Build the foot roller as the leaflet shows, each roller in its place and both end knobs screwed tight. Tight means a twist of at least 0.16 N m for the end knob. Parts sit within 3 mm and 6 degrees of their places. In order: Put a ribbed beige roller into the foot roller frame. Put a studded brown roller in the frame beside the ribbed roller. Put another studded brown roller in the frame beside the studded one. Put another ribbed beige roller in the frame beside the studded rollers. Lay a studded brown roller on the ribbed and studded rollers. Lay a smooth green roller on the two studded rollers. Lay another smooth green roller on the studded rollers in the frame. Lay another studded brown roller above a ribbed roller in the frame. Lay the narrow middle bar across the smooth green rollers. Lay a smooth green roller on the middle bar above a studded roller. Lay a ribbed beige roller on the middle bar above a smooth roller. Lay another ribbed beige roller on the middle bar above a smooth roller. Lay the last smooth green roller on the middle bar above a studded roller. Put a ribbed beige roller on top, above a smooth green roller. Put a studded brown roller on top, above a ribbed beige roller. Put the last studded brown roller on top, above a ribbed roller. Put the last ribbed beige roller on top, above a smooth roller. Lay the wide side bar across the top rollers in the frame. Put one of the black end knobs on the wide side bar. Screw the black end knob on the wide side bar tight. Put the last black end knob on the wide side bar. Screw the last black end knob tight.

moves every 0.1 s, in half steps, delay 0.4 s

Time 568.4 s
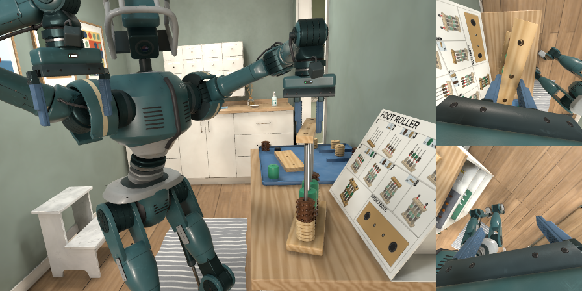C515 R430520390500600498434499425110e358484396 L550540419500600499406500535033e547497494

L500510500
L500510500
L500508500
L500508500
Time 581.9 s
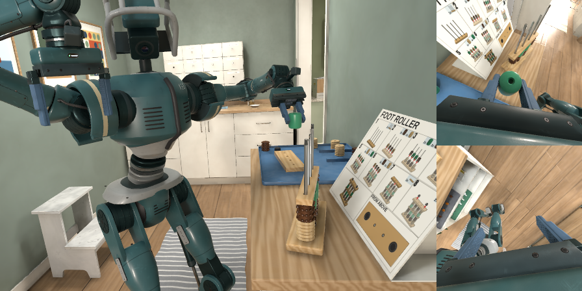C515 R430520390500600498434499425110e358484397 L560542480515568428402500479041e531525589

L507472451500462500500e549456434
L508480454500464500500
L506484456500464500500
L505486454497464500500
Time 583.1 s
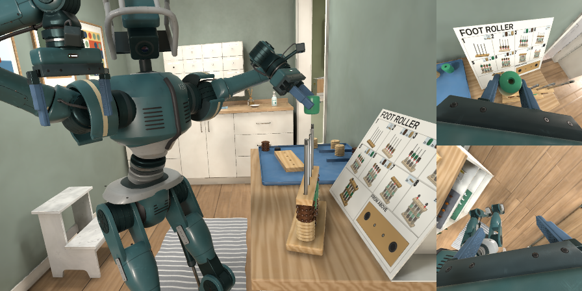C515 R430520390500600498434499425110e358484397 L563529451562568461446500416041e556502541

L496510483500488500500
L496508489
L498504493500498500500
hold
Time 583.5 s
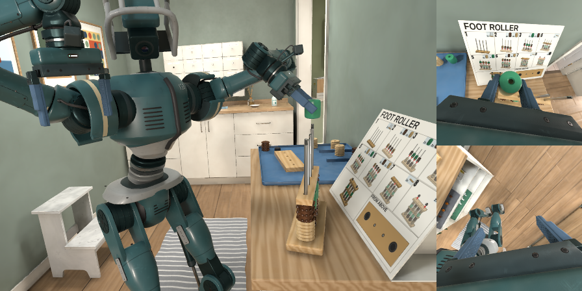C515 R430520390500600498434499425110e358484397 L562531444568568472462500407041e556499527

hold
hold
L499502502
L499504502
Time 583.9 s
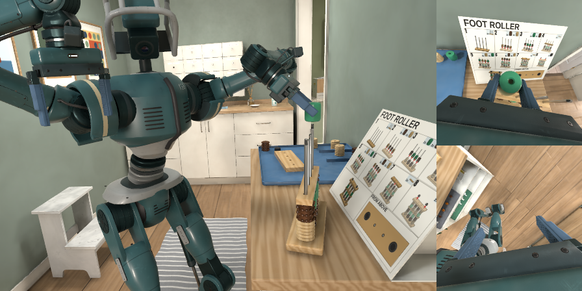C515 R430520390500600498434499425110e358484397 L561532442569568474465500406041e556499524

L499508502
L500508500
L500508500
L502508501
L500510500
L500510500
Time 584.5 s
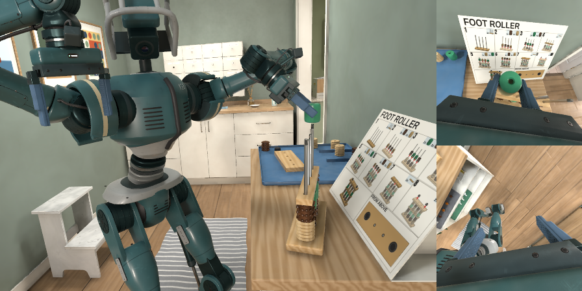C515 R430520390500600498434499425110e358485397 L561533442569568474465500406041e556500524

L497510500
L497512500
L500514500
L500514500
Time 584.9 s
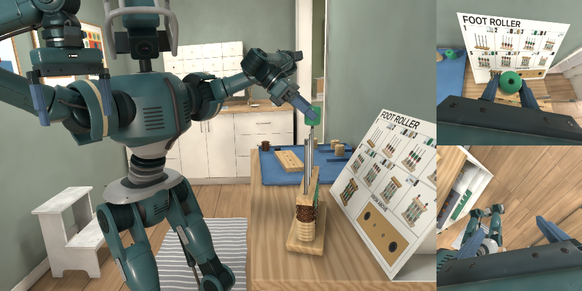C515 R430520390500600498434499425110e358485397 L561535443569568474465500406041e556501524

L500512500
L502512501
L502510501
hold
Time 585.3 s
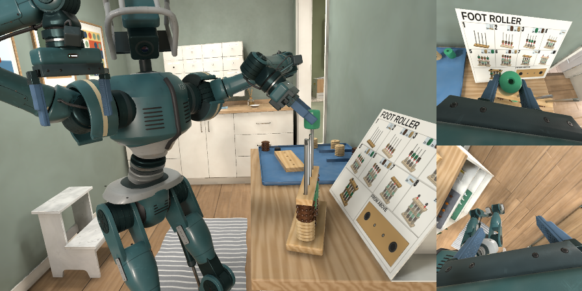C515 R430520390500600498434499425110e358485397 L561537443569568474465500406041e557502524

hold
hold
L500508500
L498520499
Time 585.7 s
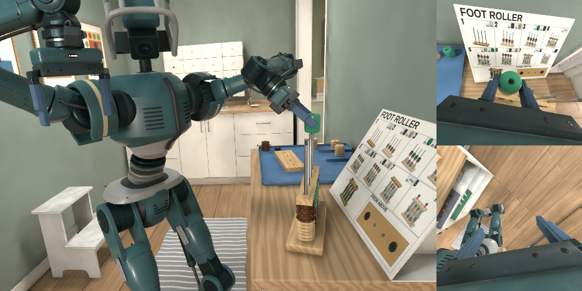C515 R430520390500600498434499425110e358485397 L561540443569568474465500406041e557503524

L498534499e504508495
L500540497
L501544498
L502546501
L500546503
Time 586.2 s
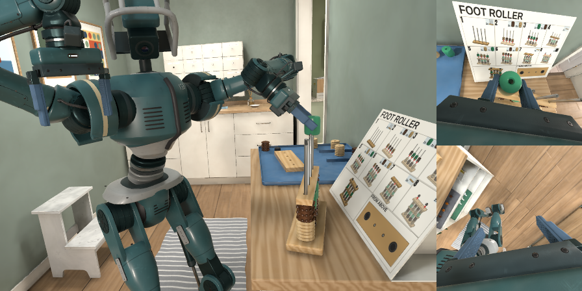C515 R430520390500600498434499425110e358484396 L561543443569568474465500406041e557504523

L499546502
L498546499
L497544497
L498536499
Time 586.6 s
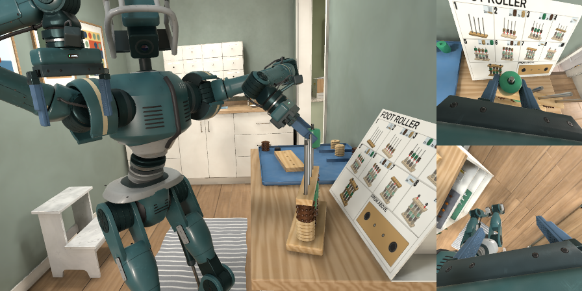C515 R430520390500600498434499425110e358484396 L561552442569568474465500406041e558508522

L500530500e501508496
L502520501
L502512501
L502508501
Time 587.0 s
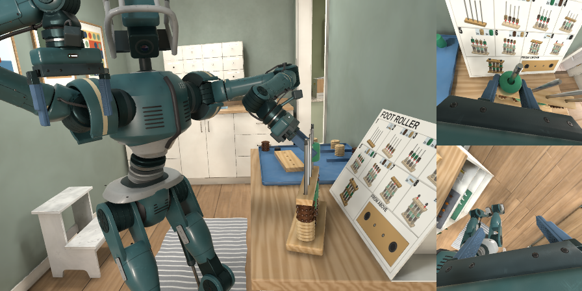C515 R430520390500600498434499425110e358484396 L561560442569568474465500406041e559512521

hold
hold
hold
L500498500500500500514
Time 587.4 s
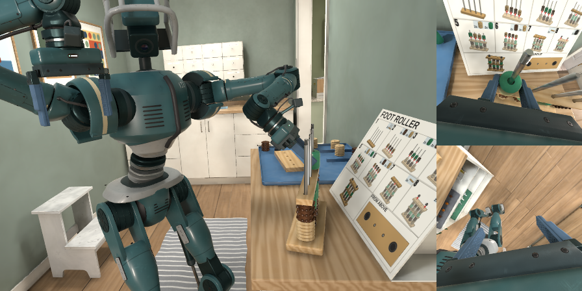C515 R430520390500600498434499425110e358484396 L561565442569568474465500406041e559514521

L500498500500500500508
hold
hold
L496500502
L492498503
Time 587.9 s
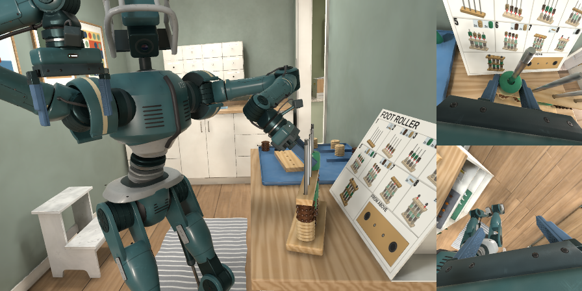C515 R430520390500600498434499425110e358484396 L561566442569568474465500406044e559514521

L481492507
L467484511
L456480515
L452480517
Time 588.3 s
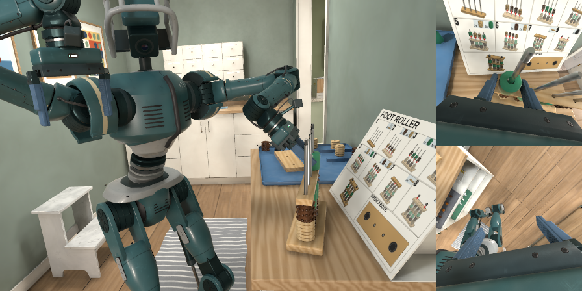C515 R430520390500600498434499425110e358484396 L561565443569568474465500406049e559514521

L461484514
L481492507
hold
L500500500
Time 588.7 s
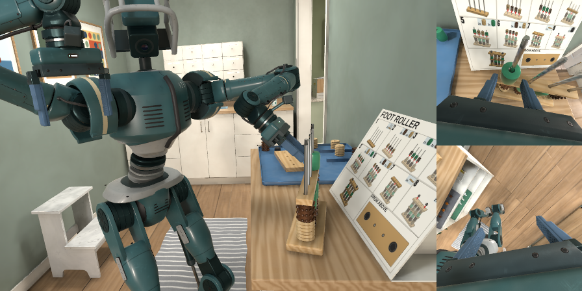C515 R430520390500600498434499425110e358484396 L552562446569568474465500406049e559512519

hold
L499500510500500500514
L499498528
L508498552500502500500e503494561
L521496573500506500500e501496603
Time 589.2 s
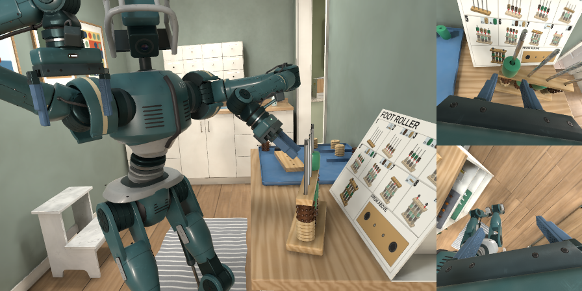C515 R430520390500600498434499425110e358484396 L550561447569568474465500406049e559512518

L537498586500510500500e491508637
L547498587500514500500e477518654
L555502584500516500500
L560506577500516500500
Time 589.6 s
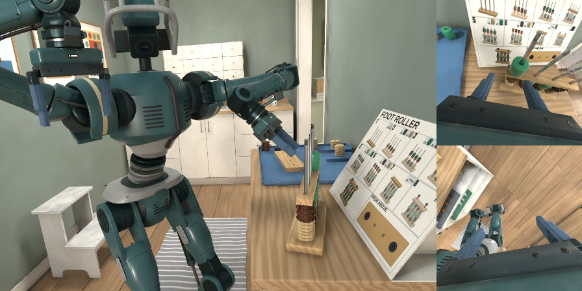C515 R430520390500600498434499425110e358484396 L552560457568568472463500407063e559511530

L562508572502516501500
L568506568500518500500
L569506564500518500500
L569510564501518498500
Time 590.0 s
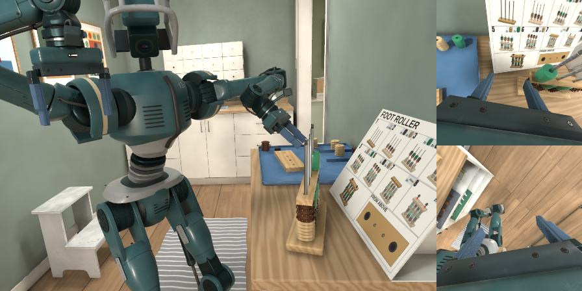C515 R430520390500600498434499425110e358484396 L563560474565568465453500412063e552517563

L572514564500518500500e433530561
L575514566500518500500e440528546
L576514565500518500500
L574514561500516497500
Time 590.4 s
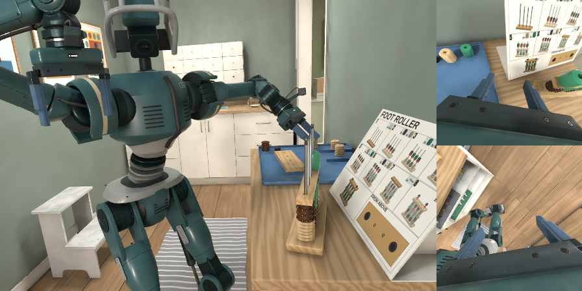C515 R430520390500600498434499425110e358484396 L577562487560568457442500419063e536523585

L574520561501516498500
L574518558500516500500
L577520558500516500500
L578522556501518498500
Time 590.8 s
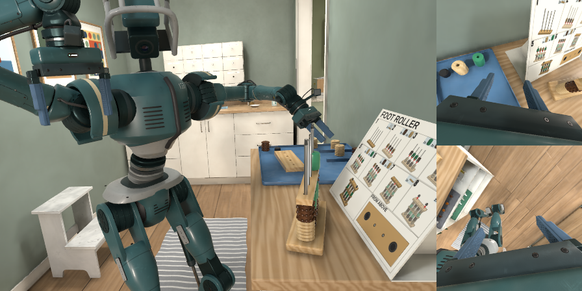C515 R430519390500600498434499425110e358484396 L591565499554568451433499426063e527527592

L575530554501516498500
L574536552500516500500
L567542544500514500500
L553544530501510498500
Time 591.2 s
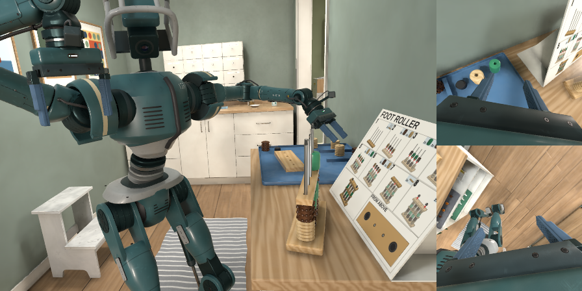C515 R430520390500600498434499425110e358484396 L607569511548568445425499434063e525527593

L538544514501506498500
L524538502501504498500
L513526498
L504514498
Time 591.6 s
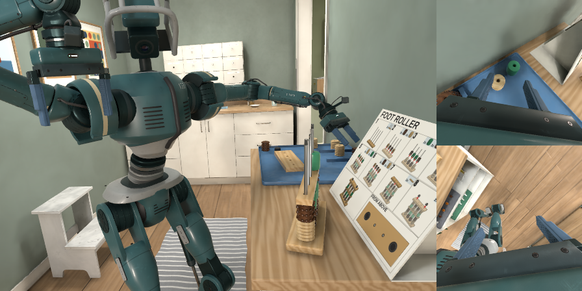C515 R430520390500600498434499425110e358484396 L623578522542568440418499443063e534525586

hold
hold
L501508498500500500503
L503518497
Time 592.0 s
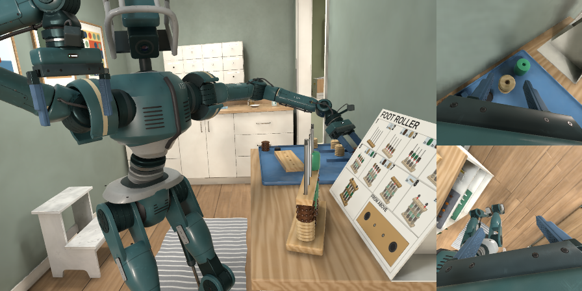C515 R430520390500600498434499425110e358484396 L627584522541568439417500444063e538525583

L505528494500500500494
L506534492
L506536492
L505536494
L504532493
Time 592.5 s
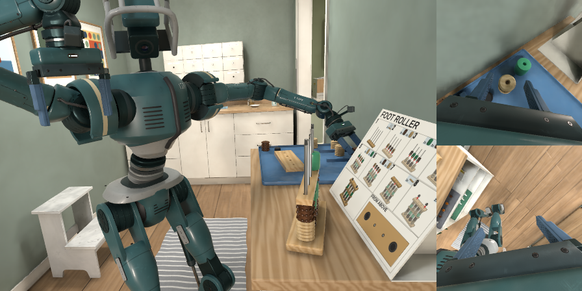C515 R430520390500600498434499425110e358484396 L627586521541568439417500444065e539525581

L502524494
L503516497
L501510498
hold
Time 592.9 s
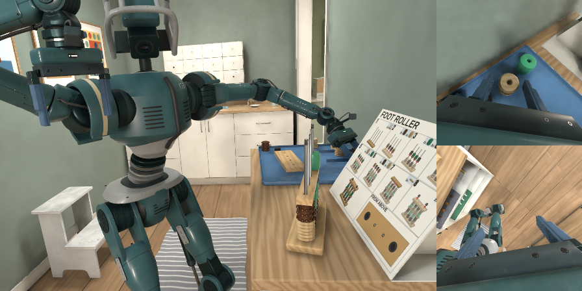C515 R430520390500600498434499425110e358484396 L628594520541568439417500444060e542526578

hold
hold
L500500500500500500460
L500500500500500500460
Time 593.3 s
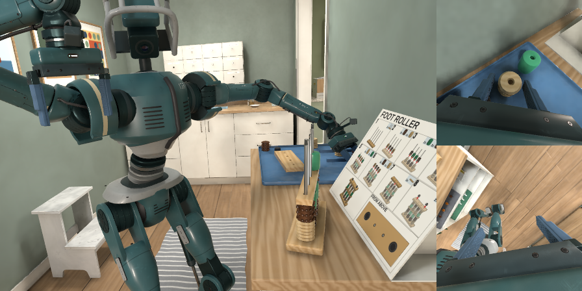C515 R430520390500600498434499425110e358484396 L629597519541568439417500444060e543526576

L500500500500500500460
L500500500500500500460
L500500500500500500490
L500500500500500500490
L500500500500500500490
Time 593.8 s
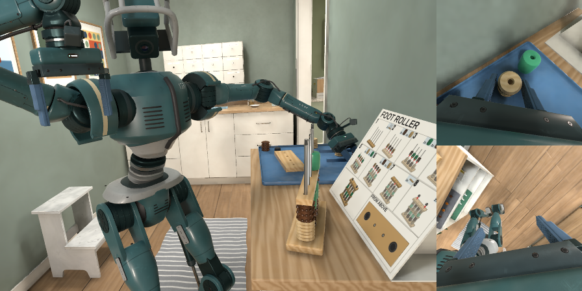C515 R430520390500600498434499425110e358484396 L629597519541568439417500444043e543526576

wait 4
L500486500
L500470500
L495452496
L489438491500498500500
L479424482500496500500
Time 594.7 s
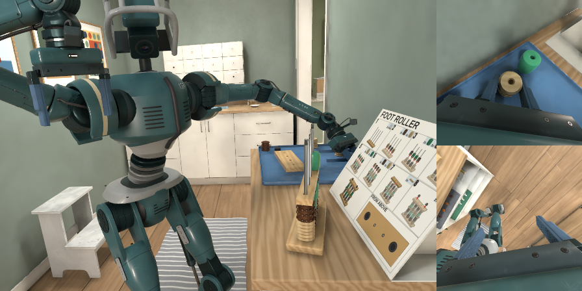C515 R430520390500600498434499425110e358484396 L629597519541568439417500444041e543526576

L468416476499494502500
L459416468499492502500
L455418464500490500500
L452422461500490500500
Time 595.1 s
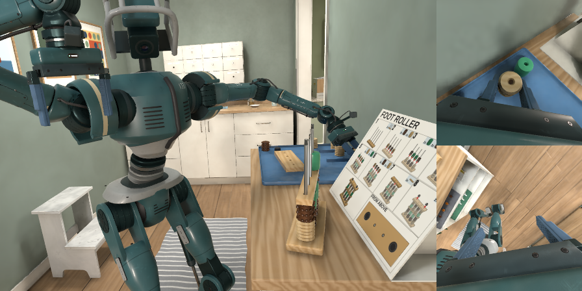C515 R430520390500600498434499425110e358484396 L627586518542568440418500443041e539525582

L448426459500490500500
L445430456500488500500
L442436454500486500500
L442440451499486502500
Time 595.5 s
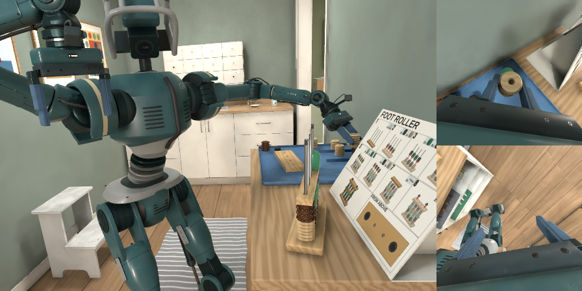C515 R430520390500600498434499425110e358484396 L620571512545568442421500439041e534525587

L442442448499486502500
L445446445499486502500
L444448442500484500500
L441452439500482500500
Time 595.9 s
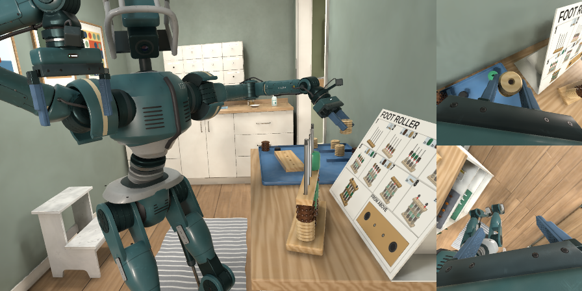C515 R430520390500600498434499425110e358484396 L606554502551568447427501431041e531525589

L438456440500482500500
Re500500500 L440462438499482502500e547460445
L442464435499480502500
L445464435500480500500
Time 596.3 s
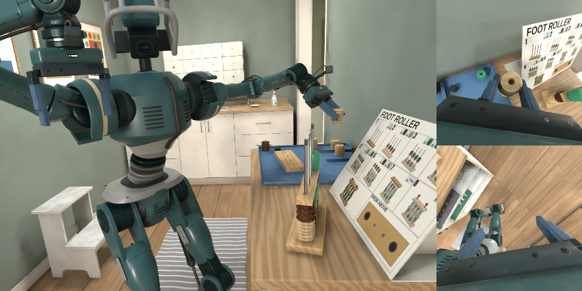C515 R430520390500600498434499425110e358484396 L594543490556568452435500424041e537522583

L444472434502480501500
L445474429500480500500
L446476425500482500500e532438391
L450480420500484500500
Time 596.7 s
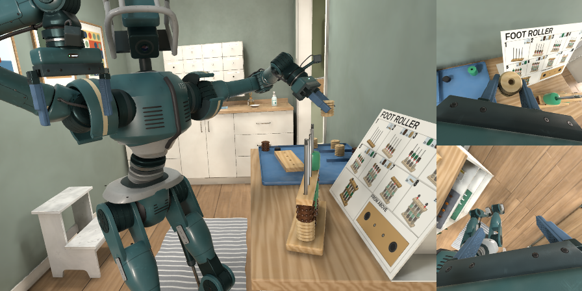C515 R430520390500600498434499425110e358484396 L582534477562568460447500416041e547513570

L454484419500488500500
L458494414499492502500
L460502411500494500500
L469514410500496500500e493478394
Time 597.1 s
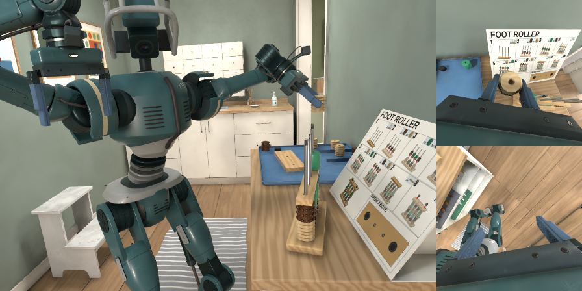C515 R430520390500600498434499425110e358484396 L570529462567568470459500409041e554500547

L476522414
L483526428
L486528446
L489526467
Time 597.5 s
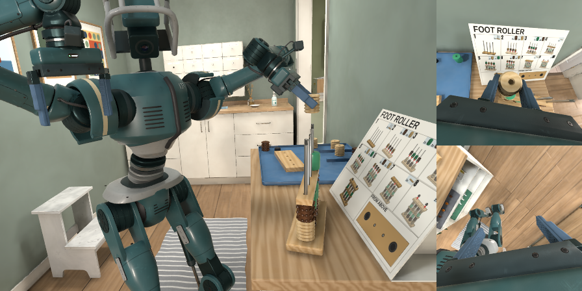C515 R430520390500600498434499425110e358484396 L561528444569568474465500407041e554494524

L491520479
L493512489
L497508495
hold
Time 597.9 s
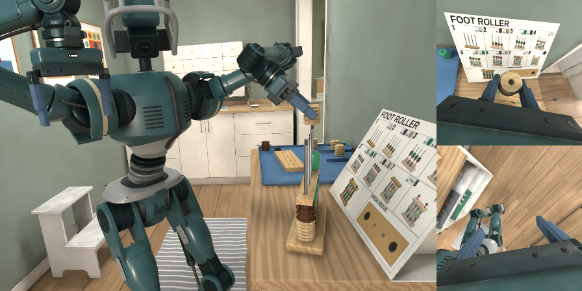C515 R430520390500600498434499425110e358484396 L558534431569568474465500406041e553495511

hold
L500498500
hold
hold
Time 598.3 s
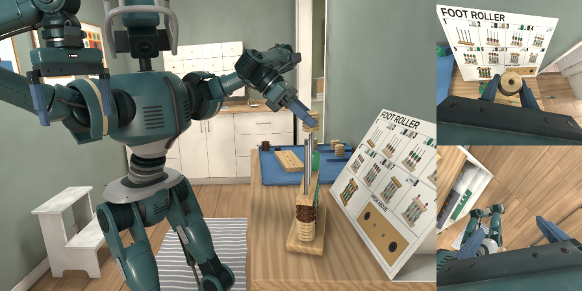C515 R430520390500600498434499425110e358484396 L556536429569568474465500406041e553496509

hold
L500502500
L499504502
L499506502
L500508503
L500508503
L500508500
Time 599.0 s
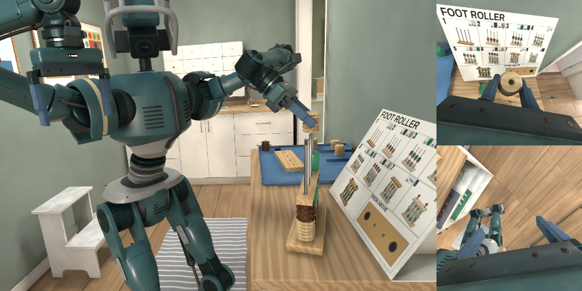C515 R430520390500600498434499425110e358484396 L556537429569568474465500406041e553496509

L500508500
L500510500
L499510502
L499512502
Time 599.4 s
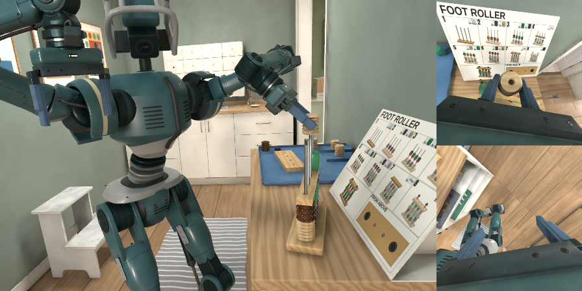C515 R430520390500600498434499425110e358484396 L556538429569568474465500406041e553497509

L500512500
L500512500
L500512500
L500512500
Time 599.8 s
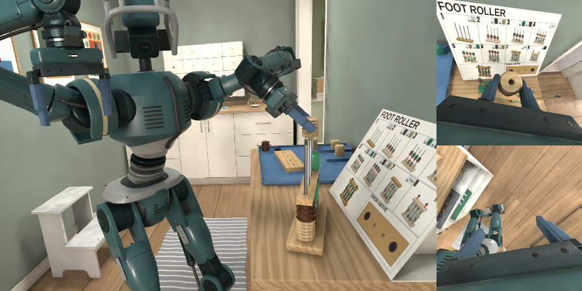C515 R430520390500600498434499425110e358484396 L556540429569568474465500406041e553498509

L500510500
hold
L500502500
hold
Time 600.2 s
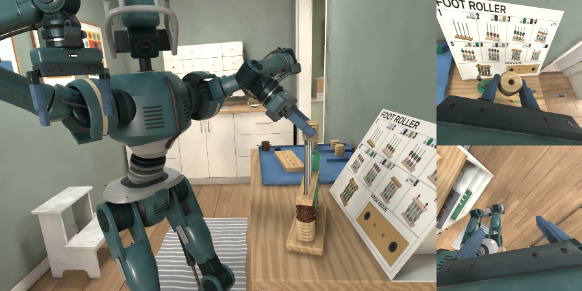C515 R430520390500600498434499425110e358484396 L556543429569568474465500406041e554499509

hold
L500510500
L500520500
L500534500
L500542500
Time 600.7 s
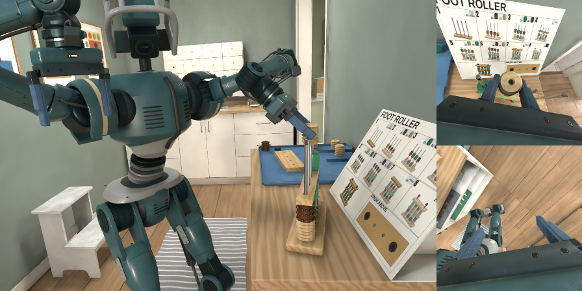C515 R430520390500600498434499425110e358484396 L556544429569568474465500406041e554500509

L502544501e502514494
L502544501
L500544500
L500550500
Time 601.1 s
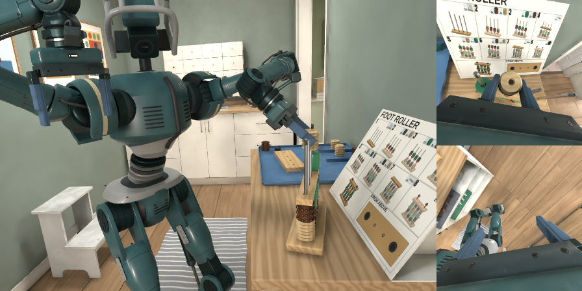C515 R430520390500600498434499425110e358484396 L556549429569568474465500406041e554502508

L500542500
L499532502
L499522502
L500516500
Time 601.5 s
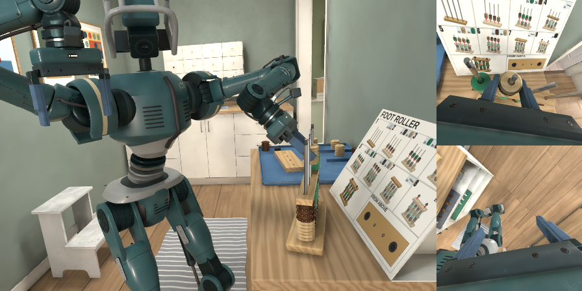C515 R430520390500600498434499425110e358484396 L557558429569568474465500406041e555505507

L500508500
hold
hold
L500500500500500500514
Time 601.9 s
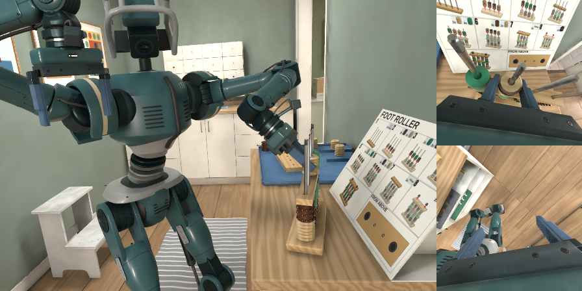C515 R430520390500600498434499425110e358484396 L557565429569568474465500406041e556509506

L500500500500500500507
hold
hold
L496498502
L492496503
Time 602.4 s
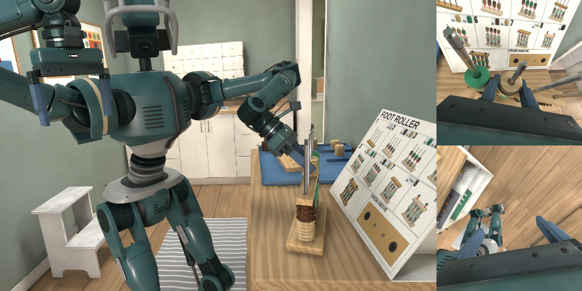C515 R430520390500600498434499425110e358484396 L557565429569568474465500406047e556510506

L481492507
L468486510
L457480513
L453474515e492478488
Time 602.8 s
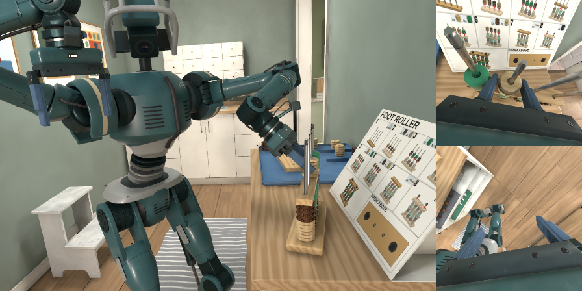C515 R430520390500600498434499425110e358484396 L556565429569568474465500406048e555510506

L463480513
L482490506
L496500502
L500500500
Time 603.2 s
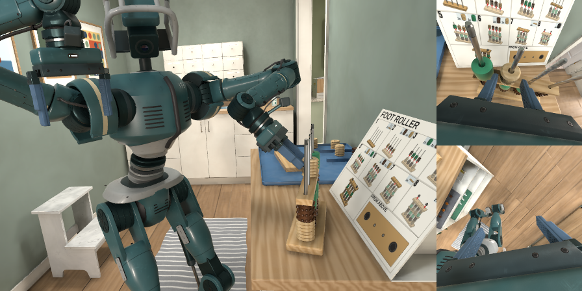C515 R430520390500600498434499425110e358484396 L548561432569568474465500406048e554507504

hold
hold
L503502521500500500515
L508502546
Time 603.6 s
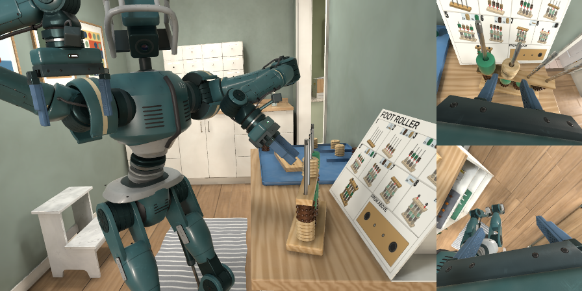C515 R430520390500600498434499425110e358484396 L545560433569568474465500406048e554506503

L516500571500504500500
L521498586500506500500
L529498593500510500500
L536498591500514500500e503506642
L549498584500518500500e489514658
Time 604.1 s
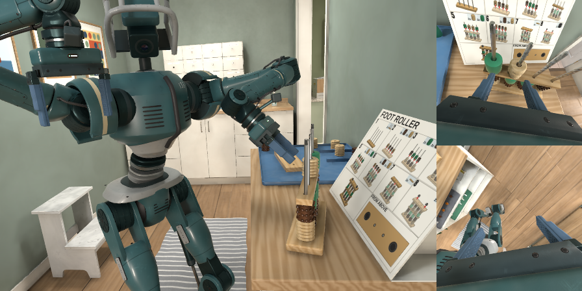C515 R430520390500600498434499425110e358484396 L546560439569568474464500407063e555506507

L560500575500520500500e473526661
L568504568500518500500
L572506564500516500500
L572506564500514500500
